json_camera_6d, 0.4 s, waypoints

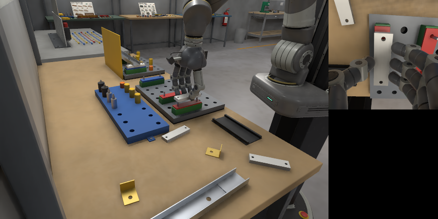R 89 -66 777, -4 86 51, -50 -46 73, 25, tips 0 -27 176, 30 22 178, 0 22 178, -30 22 178. Base. Camera 1282, 3 -87 -48
{"arm": {"position": [0.089, -0.066, 0.777], "rotation": [-0.862, 0.226, -0.453, -0.505, -0.459, 0.731], "gripper": 0.025, "thumb": [0.000, -0.027, 0.176], "index": [0.030, 0.022, 0.178], "middle": [0.000, 0.022, 0.178], "ring": [-0.030, 0.022, 0.178]}, "base": [0.000, 0.000, 0.000]}

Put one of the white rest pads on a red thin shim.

{"arm": {"position": [0.090, -0.059, 0.780], "rotation": [-0.867, 0.226, -0.445, -0.498, -0.444, 0.745], "gripper": 0.010, "thumb": [0.000, -0.017, 0.172], "index": [0.030, 0.017, 0.176], "middle": [0.000, 0.017, 0.176], "ring": [-0.030, 0.017, 0.176]}, "base": [0.000, 0.000, 0.000]}
